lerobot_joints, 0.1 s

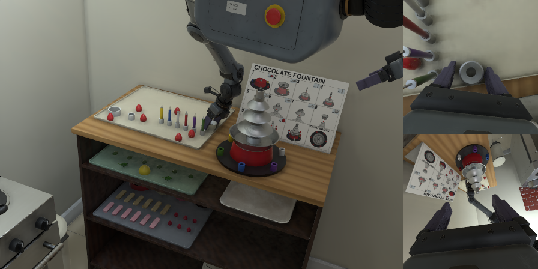R joints -53 116 19 126 -9 21 60, 376 -182 429, 7 76 -64, -100 9 0, 94. L joints 45 25 -94 35 -45 -29 3, 463 425 27, 4 41 -91, 99 -11 0, 68. Torso joints 768. Base. Camera -896 -429 861, 73 48 -49, 58 -81 7
{"right_j1.pos": -52.7, "right_j2.pos": 116.2, "right_j3.pos": 18.5, "right_j4.pos": 125.8, "right_j5.pos": -8.6, "right_j6.pos": 21.1, "right_j7.pos": 59.9, "right_grip.pos": 100, "left_j1.pos": 44.9, "left_j2.pos": 25.4, "left_j3.pos": -93.9, "left_j4.pos": 35.4, "left_j5.pos": -44.8, "left_j6.pos": -29.4, "left_j7.pos": 3.3, "left_grip.pos": 72, "t1.pos": 767.6, "forward.pos": 0.0, "left.pos": 0.0, "turn_left.pos": 0.0}

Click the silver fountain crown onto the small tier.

{"right_j1.pos": -52.7, "right_j2.pos": 116.2, "right_j3.pos": 18.5, "right_j4.pos": 125.8, "right_j5.pos": -8.6, "right_j6.pos": 21.1, "right_j7.pos": 59.8, "right_grip.pos": 100, "left_j1.pos": 44.7, "left_j2.pos": 25.3, "left_j3.pos": -94.0, "left_j4.pos": 35.2, "left_j5.pos": -44.5, "left_j6.pos": -29.4, "left_j7.pos": 3.2, "left_grip.pos": 72, "t1.pos": 767.6, "forward.pos": 0.1, "left.pos": 0.0, "turn_left.pos": 0.0}
